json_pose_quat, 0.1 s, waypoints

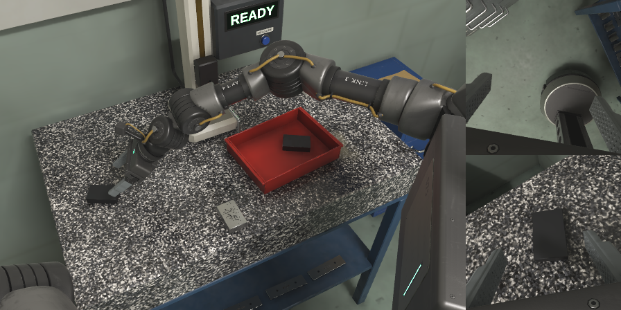R 811 -147 80, 67 28 -69, 39 -92 0, 87. L 565 386 267, 0 0 -100, 0 -100 0, 110. Camera 273 468 940, 23 -65 -72, -95 -32 -1
{"right": {"position": [0.811, -0.147, 0.080], "rotation": [0.079, -0.900, -0.184, -0.386], "gripper": 0.087}, "left": {"position": [0.565, 0.386, 0.267], "rotation": [0.000, 1.000, 0.000, 0.000], "gripper": 0.110}}

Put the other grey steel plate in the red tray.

{"right": {"position": [0.820, -0.143, 0.060], "rotation": [0.078, -0.901, -0.182, -0.385]}, "left": {"position": [0.564, 0.386, 0.267]}}
